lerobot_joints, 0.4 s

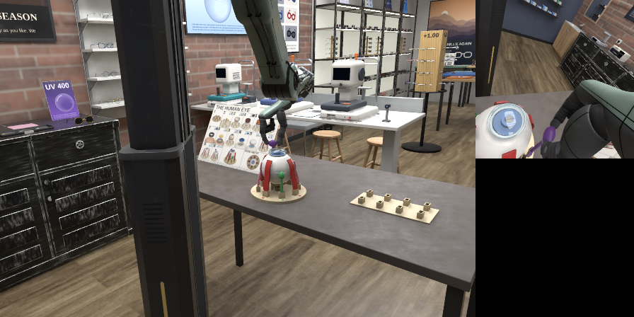R joints -71 37 56 34 -111 -104, 165 533 986, 0 -10 -99, -100 -7 1, 15, tips 20 31 148, 21 77 150, 8 54 76, -13 51 67. Torso joints 817. Base. Camera 89 -781 1314, -4 96 -29, 100 3 -4
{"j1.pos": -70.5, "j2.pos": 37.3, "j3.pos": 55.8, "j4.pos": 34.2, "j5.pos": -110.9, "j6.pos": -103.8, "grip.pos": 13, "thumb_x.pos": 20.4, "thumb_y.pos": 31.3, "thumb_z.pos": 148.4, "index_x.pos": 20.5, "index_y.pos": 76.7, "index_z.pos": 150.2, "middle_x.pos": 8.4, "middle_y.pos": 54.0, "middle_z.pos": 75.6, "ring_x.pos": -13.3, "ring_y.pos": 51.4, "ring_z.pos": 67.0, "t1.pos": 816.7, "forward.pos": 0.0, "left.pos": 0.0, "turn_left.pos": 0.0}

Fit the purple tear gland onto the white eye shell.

{"j1.pos": -69.8, "j2.pos": 38.2, "j3.pos": 52.0, "j4.pos": 33.7, "j5.pos": -109.5, "j6.pos": -107.0, "grip.pos": 0, "thumb_x.pos": 22.2, "thumb_y.pos": 47.0, "thumb_z.pos": 144.5, "index_x.pos": 22.7, "index_y.pos": 61.7, "index_z.pos": 146.0, "middle_x.pos": 8.3, "middle_y.pos": 53.2, "middle_z.pos": 76.2, "ring_x.pos": -13.3, "ring_y.pos": 50.6, "ring_z.pos": 67.6, "t1.pos": 816.7, "forward.pos": 0.3, "left.pos": 0.0, "turn_left.pos": 0.0}
